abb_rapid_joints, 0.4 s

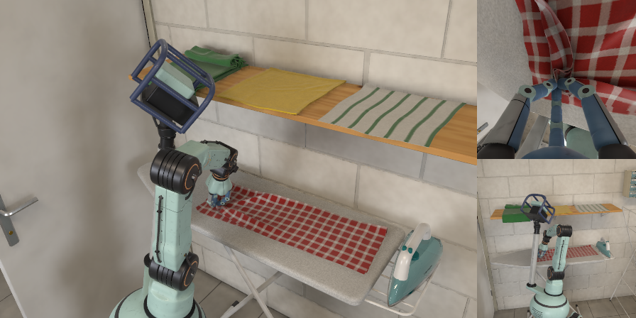R joints -60 -15 128 8 51 128, 129 313 909, -17 30 -94, 24 -91 -33, 1, tips 0 -7 148, 7 5 148, -9 5 148. Torso joints 72. Camera 116 -1027 1866, 7 86 -50, 99 -12 -7
MoveAbsJ [-59.7,-14.6,127.7,8.0,50.5,127.9], vmax, fine, tool0;
g_MoveTo 1.2;
Set_thumb [0.0,-6.6,147.9];
Set_index [7.5,5.3,147.9];
Set_middle [-8.7,5.1,147.8];
Set_torso [72.4];

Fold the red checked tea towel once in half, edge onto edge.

MoveAbsJ [-59.7,-14.5,127.8,8.2,50.5,127.7], vmax, fine, tool0;
g_MoveTo 48.1;
Set_thumb [0.0,-35.1,146.5];
Set_index [29.9,17.6,146.8];
Set_middle [-30.0,17.2,146.7];
